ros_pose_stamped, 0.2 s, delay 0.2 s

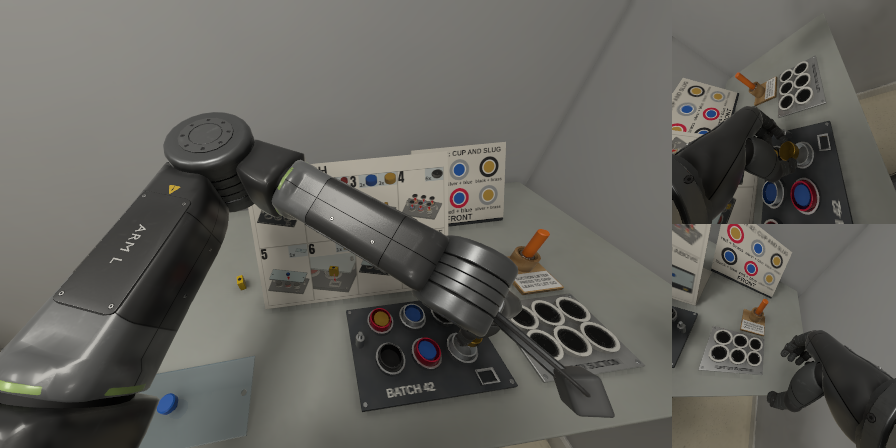R 371 -382 223, 0 0 -100, 100 0 0, 60, tips 15 9 124, 21 85 126, 4 85 125, -12 85 122, -27 83 111. L 372 -127 81, 0 1 -100, -71 70 1, 16, tips 14 -24 125, 15 -64 125, 7 -45 63, -10 -42 56, -22 -42 51. Base. Camera 155 24 462, 72 25 -65, 29 -96 -5
right_pose: {position: {x: 0.3714, y: -0.3820, z: 0.2225}, orientation: {x: 0.707, y: 0.708, z: 0.001, w: 0.001}}
right_gripper: {position: 0.0604}
right_thumb: {thumb_x: 0.0151, thumb_y: 0.0095, thumb_z: 0.1243}
right_index: {index_x: 0.0209, index_y: 0.0849, index_z: 0.1255}
right_middle: {middle_x: 0.0041, middle_y: 0.0849, middle_z: 0.1254}
right_ring: {ring_x: -0.0124, ring_y: 0.0849, ring_z: 0.1217}
right_little: {little_x: -0.0266, little_y: 0.0832, little_z: 0.1108}
left_pose: {position: {x: 0.3719, y: -0.1268, z: 0.0811}, orientation: {x: -0.386, y: 0.922, z: 0.004, w: 0.002}}
left_gripper: {position: 0.0157}
left_thumb: {thumb_x: 0.0144, thumb_y: -0.0238, thumb_z: 0.1245}
left_index: {index_x: 0.0150, index_y: -0.0642, index_z: 0.1255}
left_middle: {middle_x: 0.0069, middle_y: -0.0449, middle_z: 0.0626}
left_ring: {ring_x: -0.0098, ring_y: -0.0425, ring_z: 0.0560}
left_little: {little_x: -0.0219, little_y: -0.0417, little_z: 0.0511}
base: {forward: 0.0000, left: 0.0000, turn_left: 0.000}

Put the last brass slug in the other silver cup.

right_pose: {position: {x: 0.3708, y: -0.3819, z: 0.2220}, orientation: {x: 0.706, y: 0.708, z: 0.001, w: 0.001}}
right_gripper: {position: 0.0603}
right_thumb: {thumb_x: 0.0152, thumb_y: 0.0092, thumb_z: 0.1243}
right_index: {index_x: 0.0210, index_y: 0.0845, index_z: 0.1255}
right_middle: {middle_x: 0.0041, middle_y: 0.0851, middle_z: 0.1254}
right_ring: {ring_x: -0.0124, ring_y: 0.0853, ring_z: 0.1217}
right_little: {little_x: -0.0276, little_y: 0.0866, little_z: 0.1087}
left_pose: {position: {x: 0.3716, y: -0.1270, z: 0.0554}, orientation: {x: -0.375, y: 0.927, z: 0.001, w: 0.001}}
left_gripper: {position: 0.0005}
left_thumb: {thumb_x: 0.0156, thumb_y: -0.0358, thumb_z: 0.1219}
left_index: {index_x: 0.0172, index_y: -0.0533, index_z: 0.1221}
left_middle: {middle_x: 0.0069, middle_y: -0.0444, middle_z: 0.0632}
left_ring: {ring_x: -0.0099, ring_y: -0.0426, ring_z: 0.0557}
left_little: {little_x: -0.0214, little_y: -0.0413, little_z: 0.0515}
base: {forward: 0.0001, left: 0.0001, turn_left: 0.000}
